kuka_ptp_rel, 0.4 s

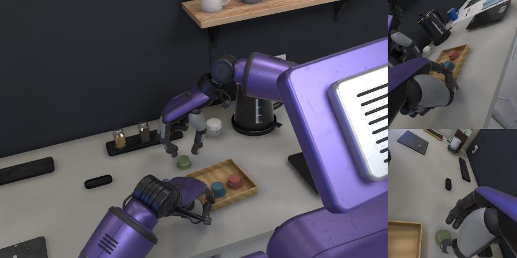R joints 93 -2 -79 48 94 -61 -21, 904 186 82, -1 2 -100, 37 93 1, 46, tips 26 46 218, 41 118 220, 11 118 219, -17 71 116, -38 68 104. L joints 39 51 -31 136 55 -80 23, 608 255 8, 7 -5 -100, -80 59 -9, 0, tips 57 -137 165, 50 -192 212, 9 -70 112, -18 -66 102, -39 -66 96. Torso joints 405. Camera -354 505 1069, 79 -23 -57, -32 -94 -7

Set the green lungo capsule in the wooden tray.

R: PTP_REL {A1 0.39, A2 -0.58, A3 -0.86, A4 -1.55, A5 1.57, A6 0.62, A7 -1.37}
L: PTP_REL {A1 0.02, A2 0.01, A3 0.04, A4 -0.02, A5 0.06, A6 0.00, A7 -0.02}
